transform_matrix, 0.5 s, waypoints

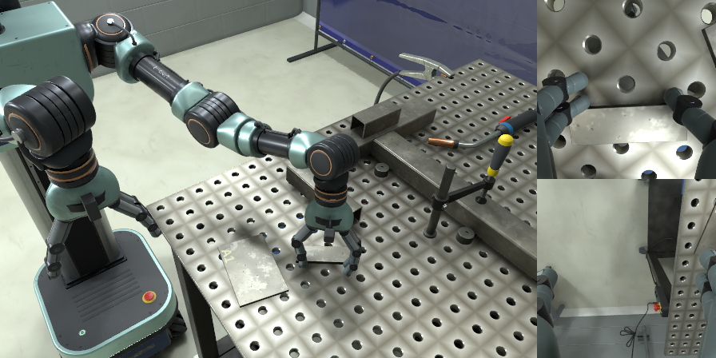R 622 19 234, 0 0 -100, 0 100 0, 126, tips 0 -75 146, 12 74 147, -12 74 147. L 717 381 19, 22 -16 -96, -68 -73 -4, 70, tips 0 44 146, 12 -43 147, -12 -43 146. Camera 1102 -11 763, -60 40 -69, 56 83 -1
right matrix: -1.000 0.001 -0.003 0.622 0.001 1.000 -0.001 0.019 0.003 -0.001 -1.000 0.234; gripper: 0.126; thumb: 0.000 -0.075 0.146; index: 0.012 0.074 0.147; middle: -0.012 0.074 0.147
left matrix: 0.696 -0.683 0.220 0.717 -0.667 -0.729 -0.155 0.381 0.266 -0.038 -0.963 0.019; gripper: 0.070; thumb: 0.000 0.044 0.146; index: 0.012 -0.043 0.147; middle: -0.012 -0.043 0.146

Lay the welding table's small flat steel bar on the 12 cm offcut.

right matrix: -1.000 0.001 -0.004 0.622 0.001 1.000 -0.002 0.019 0.004 -0.002 -1.000 0.234
left matrix: 0.701 -0.687 0.195 0.708 -0.674 -0.726 -0.136 0.388 0.235 -0.036 -0.971 0.018; thumb: 0.000 0.045 0.146; middle: -0.012 -0.043 0.147
